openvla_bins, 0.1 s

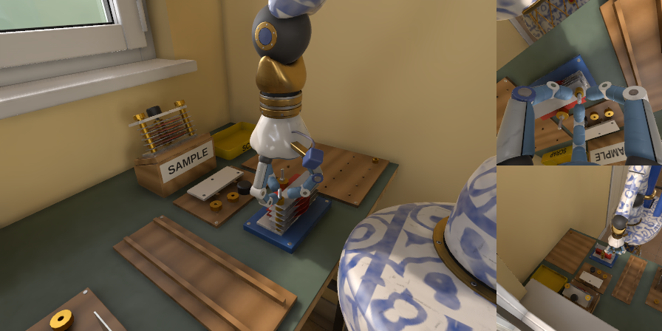R 54 52 476, 5 87 49, -99 -3 15, 23, tips 0 -20 132, 17 10 132, -17 9 132. Base. Camera 365, -5 -87 -49

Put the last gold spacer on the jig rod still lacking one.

132 116 126 128 128 128 42 128 128 128 128 128 128 128 128 128 128 128 128
